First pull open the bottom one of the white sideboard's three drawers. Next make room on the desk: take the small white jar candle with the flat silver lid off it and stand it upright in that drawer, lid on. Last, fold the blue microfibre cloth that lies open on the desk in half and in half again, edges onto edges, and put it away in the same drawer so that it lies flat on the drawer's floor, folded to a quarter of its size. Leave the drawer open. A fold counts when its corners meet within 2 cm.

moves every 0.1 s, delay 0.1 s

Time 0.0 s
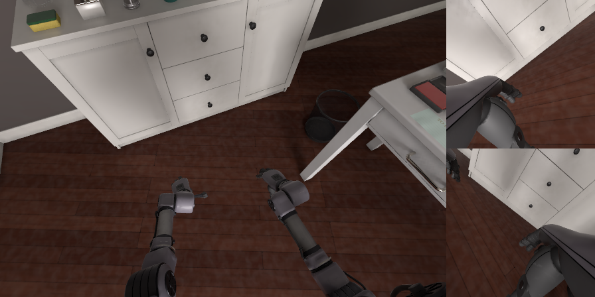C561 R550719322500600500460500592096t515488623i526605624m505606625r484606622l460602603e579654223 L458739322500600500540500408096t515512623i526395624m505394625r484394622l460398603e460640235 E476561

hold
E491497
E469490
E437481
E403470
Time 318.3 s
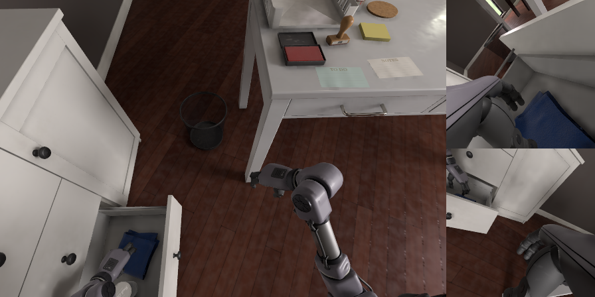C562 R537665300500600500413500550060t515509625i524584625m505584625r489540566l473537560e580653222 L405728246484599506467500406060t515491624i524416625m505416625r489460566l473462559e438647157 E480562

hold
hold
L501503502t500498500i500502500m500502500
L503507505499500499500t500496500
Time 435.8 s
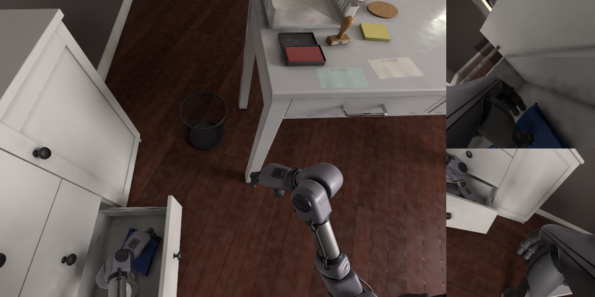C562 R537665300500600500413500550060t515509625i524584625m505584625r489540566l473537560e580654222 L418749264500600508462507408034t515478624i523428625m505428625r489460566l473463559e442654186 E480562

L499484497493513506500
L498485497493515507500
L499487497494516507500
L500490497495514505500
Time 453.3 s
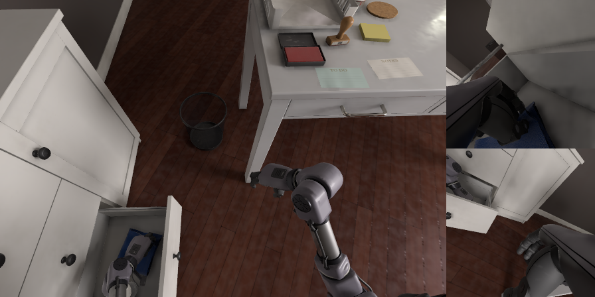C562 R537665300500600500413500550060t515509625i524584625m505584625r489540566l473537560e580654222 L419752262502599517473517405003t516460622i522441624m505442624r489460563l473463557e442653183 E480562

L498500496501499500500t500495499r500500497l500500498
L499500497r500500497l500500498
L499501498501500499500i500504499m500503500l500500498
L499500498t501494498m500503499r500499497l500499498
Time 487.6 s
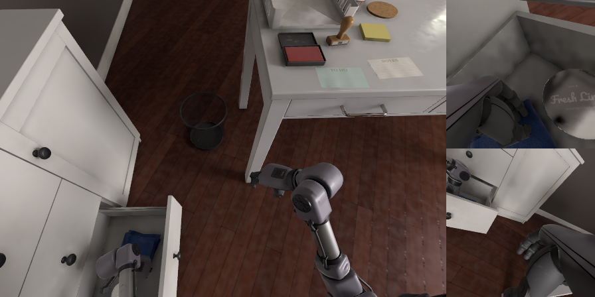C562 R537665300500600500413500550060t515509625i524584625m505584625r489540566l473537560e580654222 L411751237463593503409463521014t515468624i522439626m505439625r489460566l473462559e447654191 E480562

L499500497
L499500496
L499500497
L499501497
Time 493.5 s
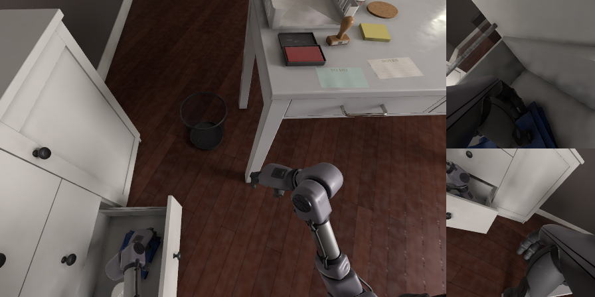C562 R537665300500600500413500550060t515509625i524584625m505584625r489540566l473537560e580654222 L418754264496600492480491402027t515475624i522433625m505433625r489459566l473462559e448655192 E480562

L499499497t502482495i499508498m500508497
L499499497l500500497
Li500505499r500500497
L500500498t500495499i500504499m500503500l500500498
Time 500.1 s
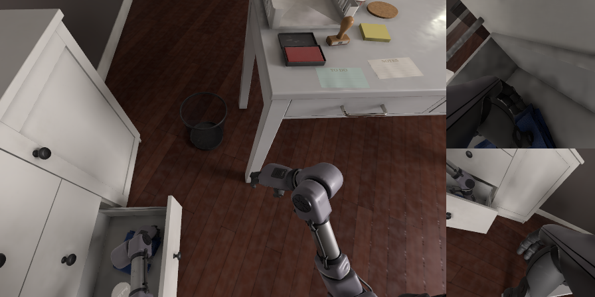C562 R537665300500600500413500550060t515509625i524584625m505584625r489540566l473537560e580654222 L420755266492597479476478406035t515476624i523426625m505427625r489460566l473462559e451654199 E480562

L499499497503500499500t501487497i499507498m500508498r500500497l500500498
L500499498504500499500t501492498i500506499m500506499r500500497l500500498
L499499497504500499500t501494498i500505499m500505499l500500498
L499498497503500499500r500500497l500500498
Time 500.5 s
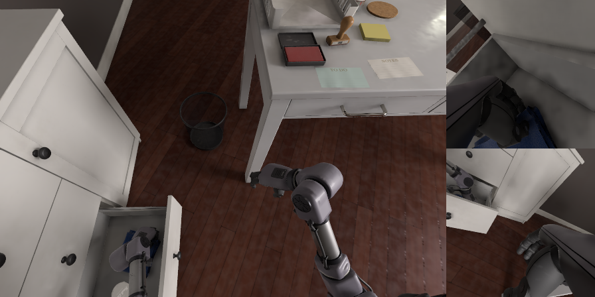C562 R537665300500600500413500550060t515509625i524584625m505584625r489540566l473537560e580654222 L420754265493598482475481405010t516462621i522436624m505436623r489460562l473462556e450654197 E480562

L500499497503500499500t500495499i500504500m500504500l500499498
L500499498503500499500t500495499i500504500r500499497l500499498
L499500497503500499500t500494498i500505499m500504499l500499498
L499500497t501493498i500506499m500505499r500499498l500499498
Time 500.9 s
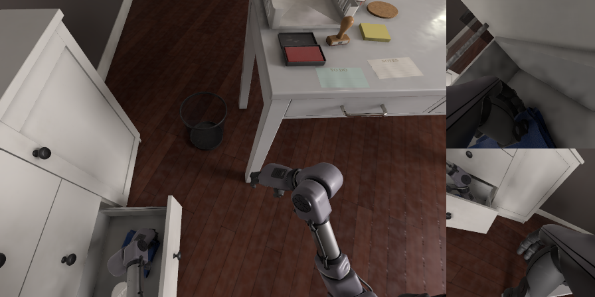C562 R537665300500600500413500550060t515509625i524584625m505584625r489540566l473537560e580654222 L420754264494599486475485404007t516460621i522438624m505439623r489460559l473461553e450655194 E480562

L499499497502500500500r500499499
L499499497t501492498r500499499l500499499
L499499497502500500500i500506498m500505498r500499499
L500500497t501491497r500499499
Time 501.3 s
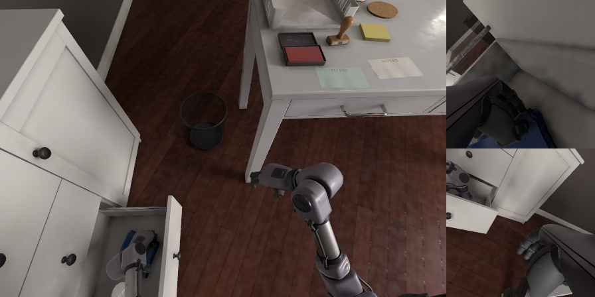C562 R537665300500600500413500550060t515509625i524584625m505584625r489540566l473537560e580654222 L419754263494599490475488404005t516460622i522439625m505440624r488458556l472460551e449655191 E480562

L500500497501500499500i499507498m500506498
L500499498502500499500
L499499498503500499500t501491497
L499499498
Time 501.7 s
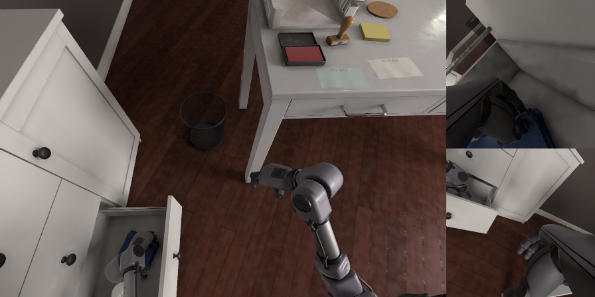C562 R537665300500600500413500550060t515509625i524584625m505584625r489540566l473537560e580654222 L419753262495600492475491404005t516460622i522439625m505441624r488457555l472460551e449655189 E480562

L499499498502500500500t501490497
L500500498502500500500m500506498
L500500498502500499500i499507498
Lm500507497
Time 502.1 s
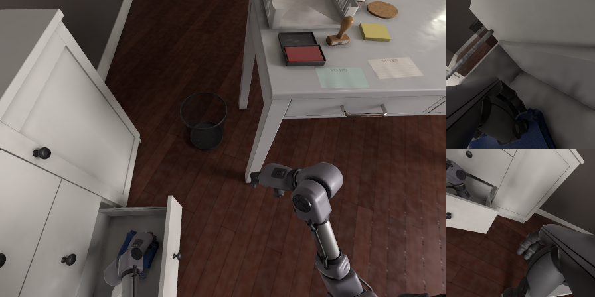C562 R537665300500600500413500550060t515509625i524584625m505584625r489540566l473537560e580654222 L419753261495600495475494403004t516459622i522439625m505441625r488457555l472460551e448655187 E480562

L499498499i499508498
L500496499502500500500t501490496
L500494499504500499500t501489496
L501492498505500499500i499508497m500507497
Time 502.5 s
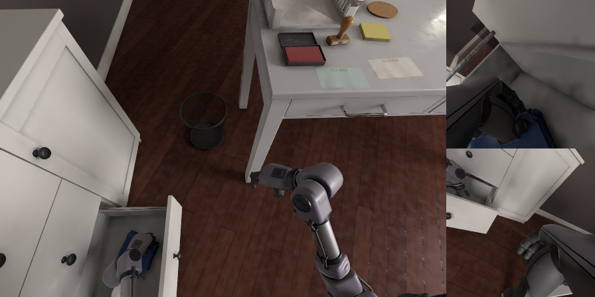C562 R537665300500600500413500550060t515509625i524584625m505584625r489540566l473537560e580654222 L419752261496600496475495403004t516459622i522439625m505441625r488457555l472460551e448655186 E480562

L500492498505501499500
L500494498
L499495500503500499500
hold
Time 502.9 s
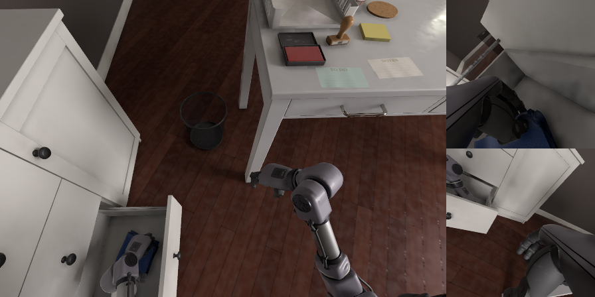C562 R537665300500600500413500550060t515509625i524584625m505584625r489540566l473537560e580653222 L419749260498600503474502403004t516459622i522440625m505441625r488457555l472460551e447654182 E480562

hold
hold
L500499500
L500497499501500500500
L500494499502500499500
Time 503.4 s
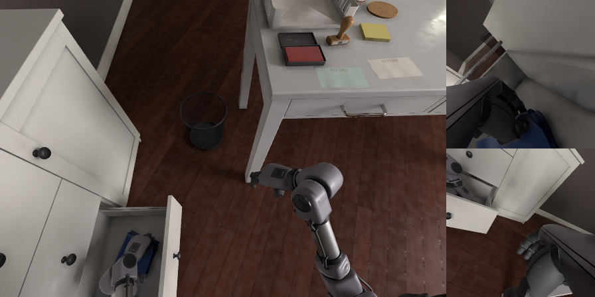C562 R537665300500600500413500550060t515509625i524584625m505584625r489540566l473537560e580654222 L419748260498600505475504403004t516459622i522440625m505441625r488457555l472460551e447654180 E480562

L500493499502500499500
L499494500t501494498i500506498m500505498r500501502l500501502
L500496500501500500500t500502500i500502499m500501499r500501505l500501504
L500497501t499507502i500499500m500498500r500502509l501503506
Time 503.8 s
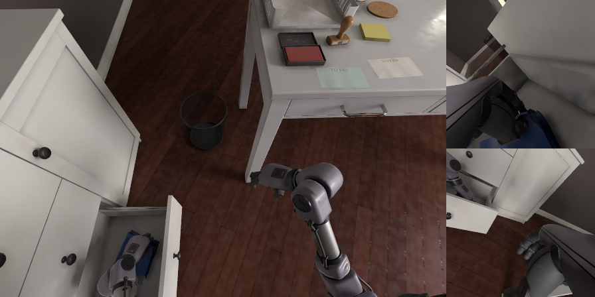C562 R537665300500600500413500550060t515509625i524584625m505584625r489540566l473537560e580654222 L419746260499600507475506403004t516459622i522440625m505441625r488457556l472460551e446654178 E480562

L500498502t499508502r500502508l501502506
Lt500506502m500498501r500501505
L500500501l500500503
Lt500501500r500500501
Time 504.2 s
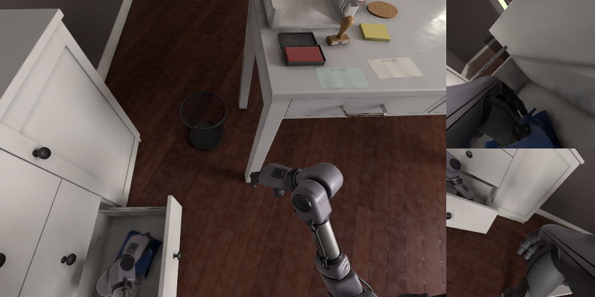C562 R537665300500600500413500550060t515509625i524584625m505584625r489540566l473537560e580654222 L419745261499600508475507404013t515467624i522439625m505439625r489460565l473463558e446654178 E480562

Lt500499500
hold
Lt500499500
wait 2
L501500500500503500500t500501500i500498501m500499500
L501500500499507500500i500499501
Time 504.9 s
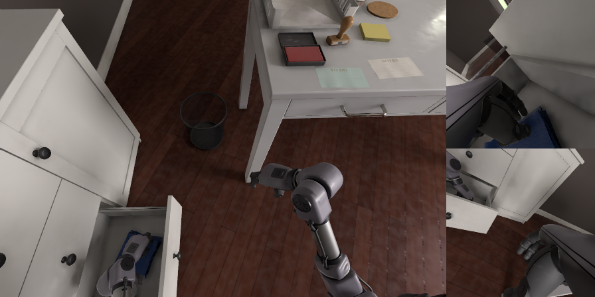C562 R537665300500600500413500550060t515509625i524584625m505584625r489540566l473537560e580654222 L419745261499600508475507404014t515468625i522439625m505439626r489460566l473463560e446654178 E480562

L500501500498511501500t500503500i500497500m500497500
L500501500498515501500t500501500i500500499m500499500
L501501500497518501500t500503500i500497500m500497500
L502501499497520501500t500501500i500499500m500500499
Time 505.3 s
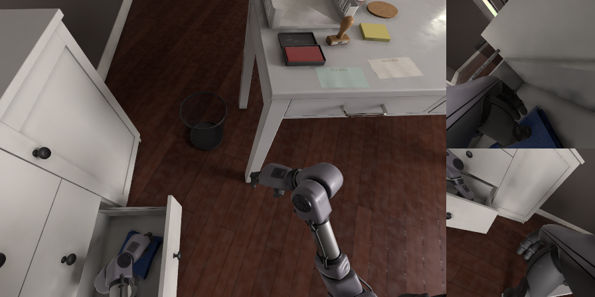C562 R537665300500600500413500550060t515509625i524584625m505584625r489540566l473537560e580654222 L419745261499600506461505408018t515470625i522437625m505437626r489460566l473463560e444654180 E480562

L502502500497520501500t500504500i500496500m500496500
L502502499496520501500t500501500i500499500m500499500
L502501500496519501500t500503500i500497500m500496500
L502501500496520501500t500501500i500499500m500499500
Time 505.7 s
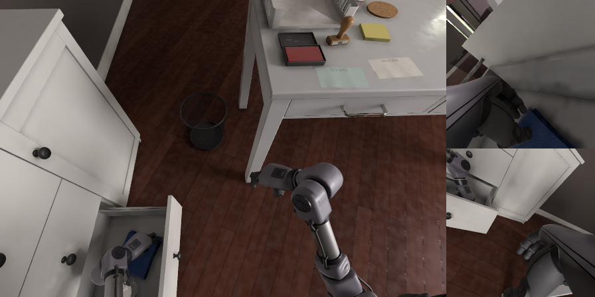C562 R537665300500600500413500550060t515509625i524584625m505584625r489540566l473537560e580654222 L420746260498600502436500423023t515472625i522434625m505434625r489460566l473463560e441653187 E480562

L502502499497520501500t500504500i500496500m500496500
L503502499498520501500t500501500i500499500m500499500
L503503498498519502500t500503500i500497500m500497500
L503503497498520502500t500501500i500499500m500499500
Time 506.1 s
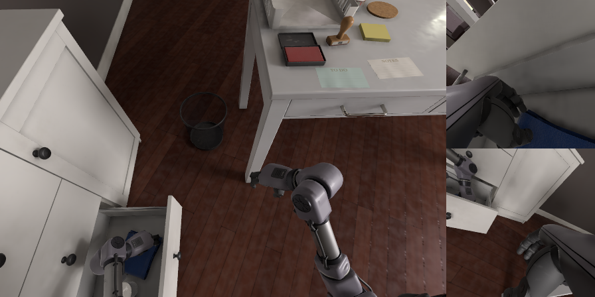C562 R537665300500600500413500550060t515509625i524584625m505584625r489540566l473537560e580654222 L420747260496600499419496441028t515475625i522431625m505431625r489460566l473463560e439653195 E480562

L503503496499520502500t500503500i500497500m500497500
L502503496499520502500t500501500i500499500m500499500
L502504496499520503500t500503500i500498500m500498500
L503504497499519503500
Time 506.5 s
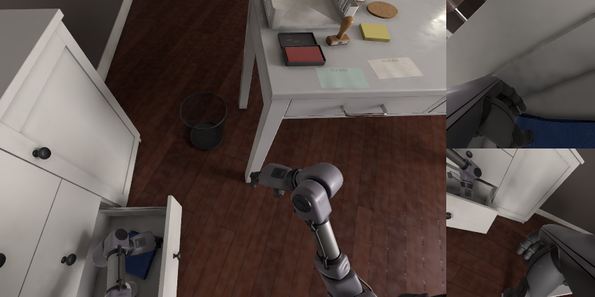C562 R537665300500600500413500550060t515509625i524584625m505584625r489540566l473537560e580654222 L422748258493600499405493470033t515477625i523429625m505429625r489460566l473463560e439652202 E480562

L503504497499517502500
L502504498499514502500
L501505498499510502500
L500506499499506502500
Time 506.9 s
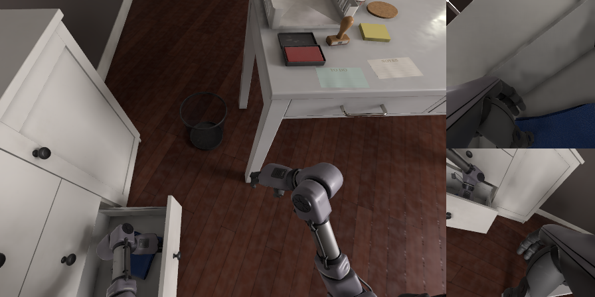C562 R537665300500600500413500550060t515509625i524584625m505584625r489540566l473537560e580654222 L422750257489599500401489494036t515479625i523428625m505427625r489460566l473463560e441651208 E480562

L500507500500502502500
L500507500500500502500t500498500i500502500m500502500
L500506500500500502500t501495499l500500499
L500505500500500502500t501490498i500504499m500504499r500500498l500500498
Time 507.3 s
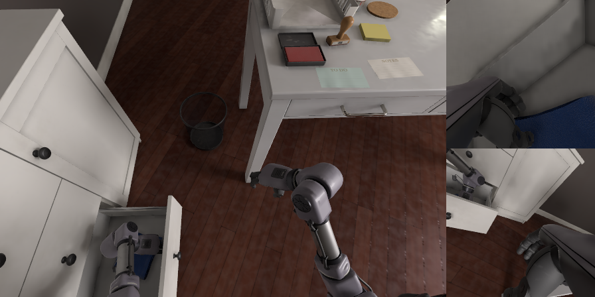C562 R537665300500600500413500550060t515509625i524584625m505584625r489540566l473537560e580654222 L422753257486599501401486499036t515479625i523428625m505428625r489460566l473463560e441650211 E480562

L499503500500500502500t500498500i500503500m500502500r500501500l500499500
L498501500500500502500t500498500i500502500m500502500r500501500
L498500500500500502500t500493498i500505499m500504499r500500498l500500499
L498500499500500502500t501484496i499508498m500508497r500500497l500500497
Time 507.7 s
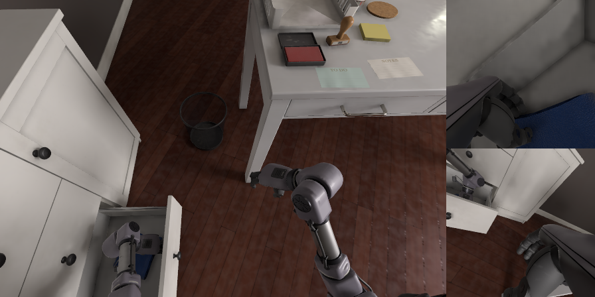C562 R537665300500600500413500550060t515509625i524584625m505584625r489540566l473537560e580654222 L422754257484599501401484500027t515473624i522432625m505431625r489461566l473462559e442650212 E480562

L498500499i499508498r500500497
L497500500t501491498m500505499r500500497l500500498
L497499501500500499500t500495499i500504500m500504500r500500497l500500498
L496498501500500497500t500496499i500503500m500504500r500500497l500500498
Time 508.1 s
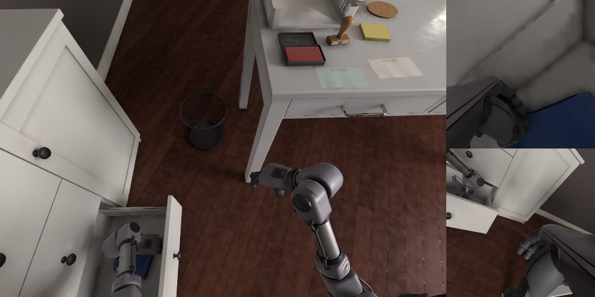C562 R537665300500600500413500550060t515509625i524584625m505584625r489540566l473537560e580654222 L421754257482598500402482500005t516459621i522440623m505439623r489460562l473462556e442650212 E480562

L496499500500500496500t500495499i500504500r500499497l500500498
L497499500500500495500t501494498i500505499m500504499l500499498
L497499500500500495500m500504499r500499498l500499498
L497498500500500496500t501493498i500506498m500504499r500499498l500499498
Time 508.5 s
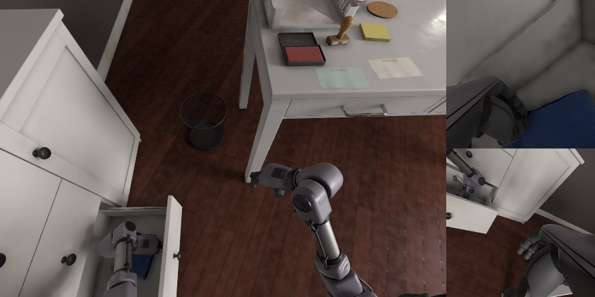C562 R537665300500600500413500550060t515509625i524584625m505584625r489540566l473537560e580654222 L420754257487599500401487500001t516458621i522441624m505442623r488460558l473462554e439649215 E480562

L497499500500500497500l500499498
L498499500500500497500m500504499r500499499
L498500500t501493497r500498499l500499499
L498499500500500498500t501492497i499507498
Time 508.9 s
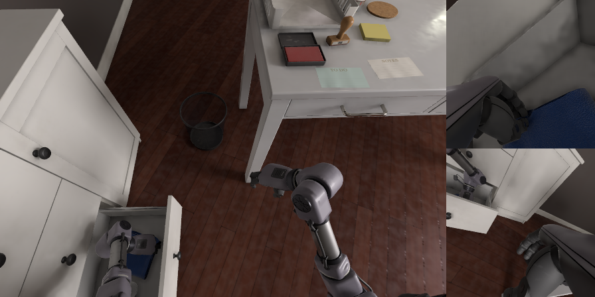C562 R537665300500600500413500550060t515509625i524584625m505584625r489540566l473537560e580654222 L419753257491600500400491500001t516458621i522441624m505443623r488459556l472461552e435646218 E480562

L498499500
L498499500500500499500
L499500500500500499500m500504499
L499499499
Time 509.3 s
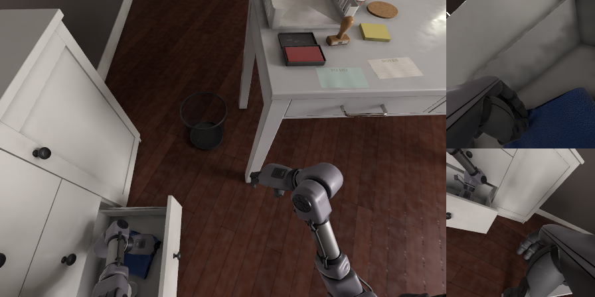C562 R537665300500600500413500550060t515509625i524584625m505584625r489540566l473537560e580654222 L418753257494600501400494500000t516458622i521441625m505444623r488457555l472460551e434645220 E480562

L499496500500500498500
L499494500500500496500t501491497i499507498
L499492500500500495500m500504498
L499491500500500495500i499508498
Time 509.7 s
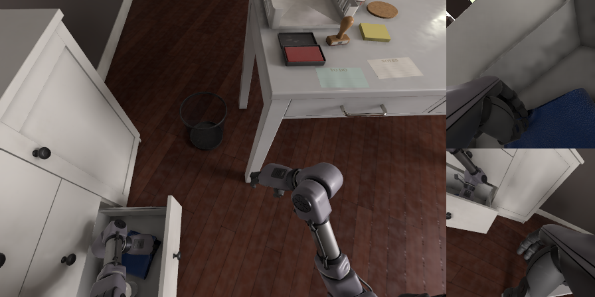C562 R537665300500600500413500550060t515509625i524584625m505584625r489540566l473537560e580654222 L418752257497600501400497500000t516458622i521442625m505444624r488457555l472460551e432644221 E480562

L500493500500500496500t501490497
L500496499500500497500m500505498
L500498500
Lt501490496i499509497
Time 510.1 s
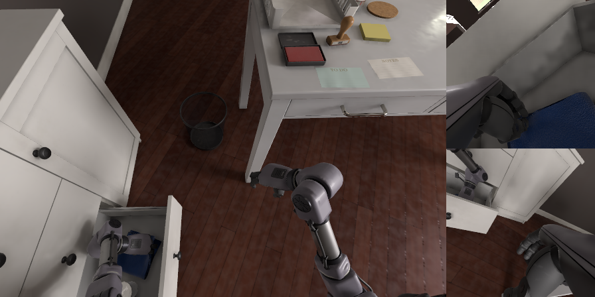C562 R537665300500600500413500550060t515509625i524584625m505584625r489540566l473537560e580654222 L418749257503600501400503500000t516458622i521442625m505444624r488457555l472460551e431644220 E480562

Lt501489496m500506498
hold
hold
L500499499i499510497
L500499499500500501500
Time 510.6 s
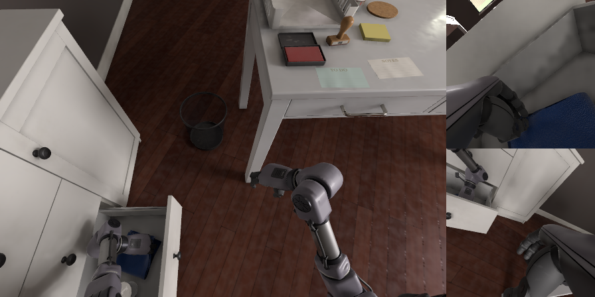C562 R537665300500600500413500550060t515509625i524584625m505584625r489540566l473537560e580654222 L418749257503600501400503500000t516458623i521442625m505445624r488457555l472460551e430644221 E480562

L499498497499500503500m500506497
L500498496499500504500t501488495
L500498496500500504500
L499498497500500503500
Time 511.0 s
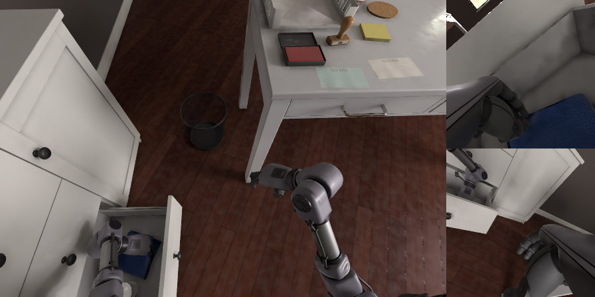C562 R537665300500600500413500550060t515509625i524584625m505584625r489540566l473537560e580654222 L418748256500600500400500500000t516458623i521442626m505445624r488457555l472460551e433647215 E480562

L498499497500500503500
L498501497
L499502498500500502500
hold
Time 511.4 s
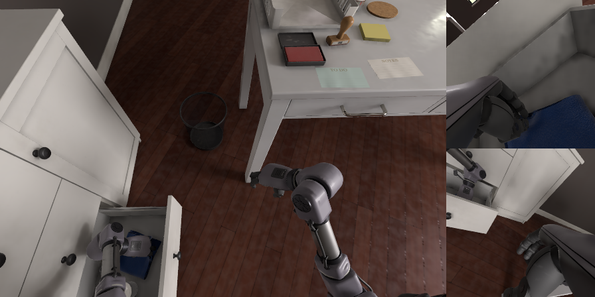C562 R537665300500600500413500550060t515509625i524584625m505584625r489540566l473537560e580654222 L417747255496600500400496500000t516458623i521442626m505445624r488457555l472460551e435649210 E480562

hold
L500500499
hold
hold
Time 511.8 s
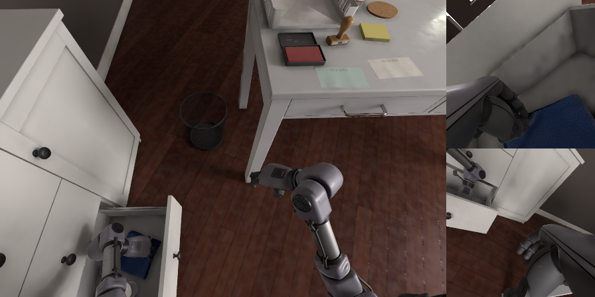C562 R537665300500600500413500550060t515509625i524584625m505584625r489540566l473537560e580654222 L417748254495600500400495500000t516458623i521442626m505445624r488457555l472460551e435649210 E480562

L500500500
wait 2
L500501500
L500502499
L499504499
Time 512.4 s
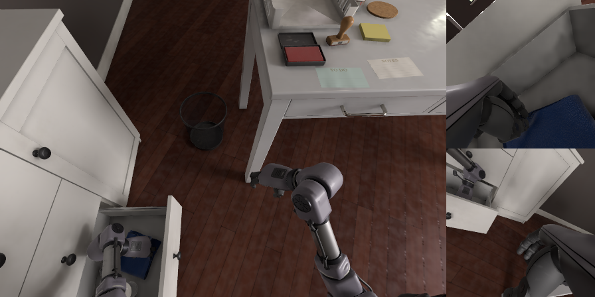C562 R537665300500600500413500550060t515509625i524584625m505584625r489540566l473537560e580654222 L417748254495600500400495500000t516458623i521442626m505445624r488457555l472460551e435649210 E480562

L499506498
L499506498
L499506498
L500506499
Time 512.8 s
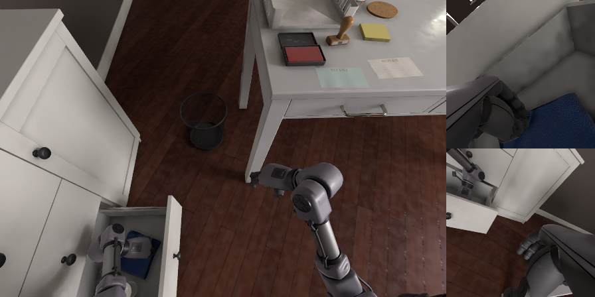C562 R537665300500600500413500550060t515509625i524584625m505584625r489540566l473537560e580654222 L417750253495600500400495500000t516458623i521442626m505445624r488457555l472460551e434648212 E480562

L500505499
L500504500
L500503500
hold
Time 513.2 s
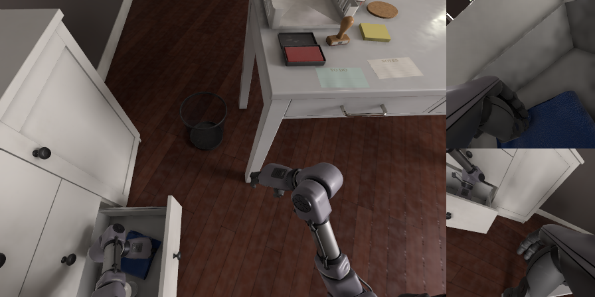C562 R537665300500600500413500550060t515509625i524584625m505584625r489540566l473537560e580654222 L416752253495600500400495500000t516458623i521442626m505445624r488457555l472460551e433647215 E480562

hold
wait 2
L500500501t502480491i499514494m500510495r500500501
L501500502t503474487i499517492m500512493
L501499504500500501500
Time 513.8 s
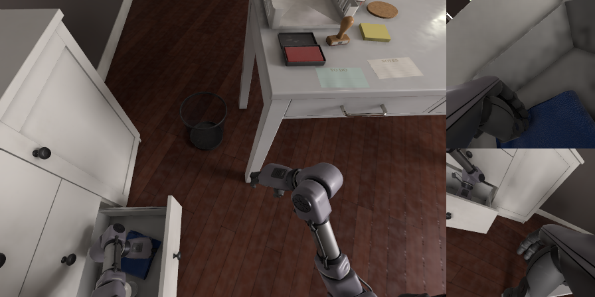C562 R537665300500600500413500550060t515509625i524584625m505584625r489540566l473537560e580654222 L417752253495600500400495500000t516458623i521442626m505446624r488457556l472460551e433646216 E480562

L502499505i499517493
L503499505500500501500t502481492i499513495m500508496r500501502l500501502
L503499505t501496498i500505498m500501499r500501505l500501504
L504499504t500509501i500497499m500494501r500503507l501503506
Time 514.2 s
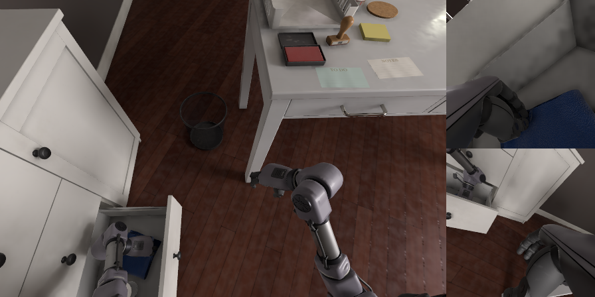C562 R537665300500600500413500550060t515509625i524584625m505584625r489540566l473537560e580654222 L417752255494600500400494500000t515457623i521442625m505446624r488457557l472460551e434647217 E480562

L504499502t500507502i500499500m500496501r500502507l501502506
L504499500t499511502i500496500m500494501
L504500499t499506501m500497501r500500503l500500502
L505500499t500506500i500495500m500494500r500500501
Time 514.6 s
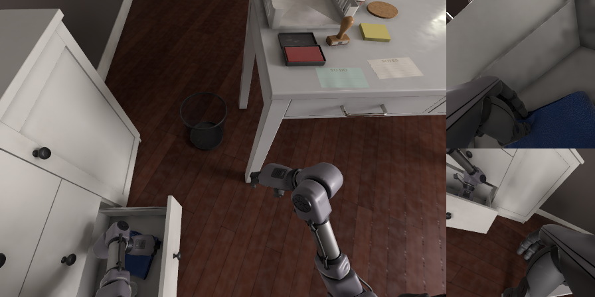C562 R537665300500600500413500550060t515509625i524584625m505584625r489540566l473537560e580654222 L419752256494600500400494500012t515467624i522440625m505440625r489460565l473463559e435647216 E480562

L504499500t500501500i500499500m500499500
L504499501t500503500i500496500m500496500
L504500500500500501500t500501500i500498500m500499500
L504500500t500505500i500495500m500495500
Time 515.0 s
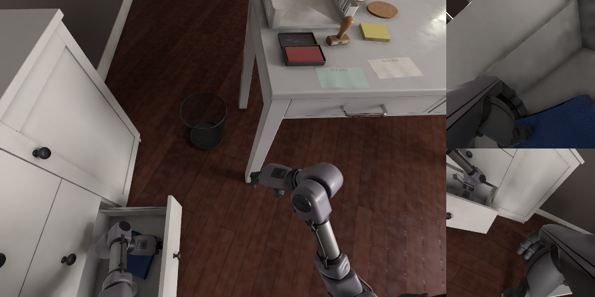C562 R537665300500600500413500550060t515509625i524584625m505584625r489540566l473537560e580654222 L421751256494600500400494500018t515470624i522437625m505436625r489460566l473463559e437648214 E480562

L504499499500500502500t500502500i500499500m500499500
L503498500t500504500i500496500m500496500
L503498499t500506500i501494500m500494500
L501497498500500501500
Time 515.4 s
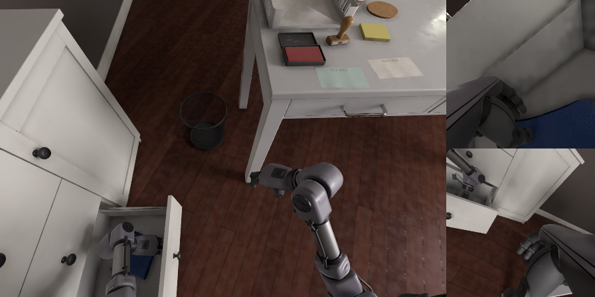C562 R537665300500600500413500550060t515509625i524584625m505584625r489540566l473537560e580654222 L422751256491600500400491500027t515474624i522432625m505432625r489460566l473463559e439650211 E480562

L500495495
L499495490500502502500
L498496485501504503500
L497499479501507505500i500501500m500501500
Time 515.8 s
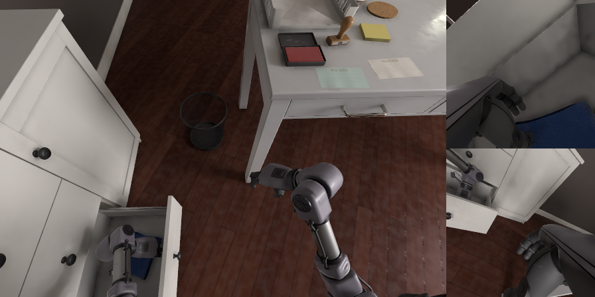C562 R537665300500600500413500550060t515509625i524584625m505584625r489540566l473537560e580654222 L422749253489599500401489502037t515479624i523427625m505427625r489460566l473463559e441651206 E480562

L496501475500508506500t500499500
L495502475500508505500
L494503477500507504500
L494503482500506503500
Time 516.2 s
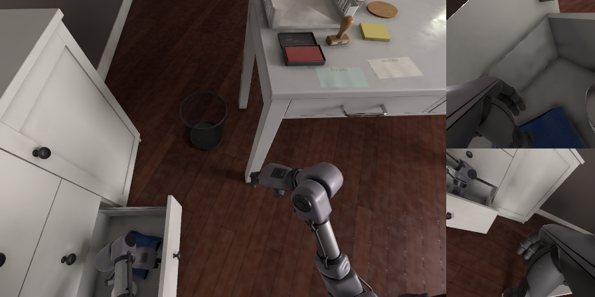C562 R537665300500600500413500550060t515509625i524584625m505584625r489540566l473537560e580653222 L420749243482598503402482512035t515478624i523428625m505428625r489460566l473463559e444654196 E480562

L496502489
L498501495
L499500499500501500500
hold
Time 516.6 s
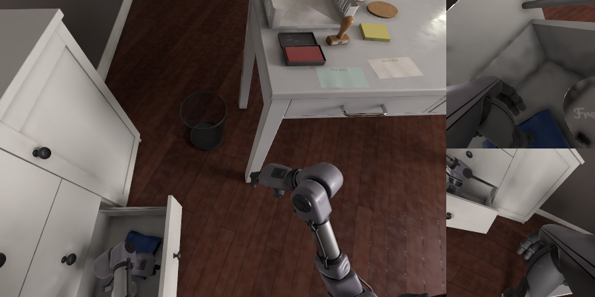C562 R537665300500600500413500550060t515509625i524584625m505584625r489540566l473537560e580654222 L418750239480598504403480516035t515478624i523428625m505428625r489460566l473463559e444654192 E480562

L500500500
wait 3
L500500499
hold
hold
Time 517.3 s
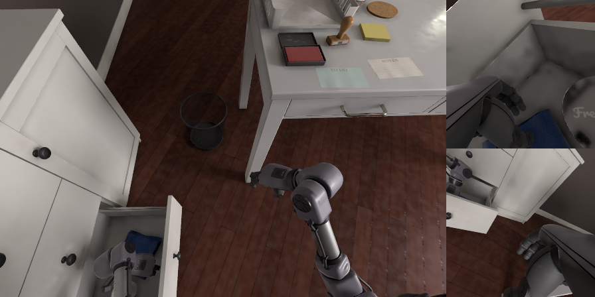C562 R537665300500600500413500550060t515509625i524584625m505584625r489540566l473537560e580654222 L418750239480598504403480517035t515478624i523428625m505428625r489460566l473463559e444654192 E480562

hold
L500501500i500501500m500501500
L499503500t500499500
L499504499t500497499
L498506498500500499500t501492499i500502500m500503499r500500498l500499499
L498507497t500499500m500501500r500501500l500500501
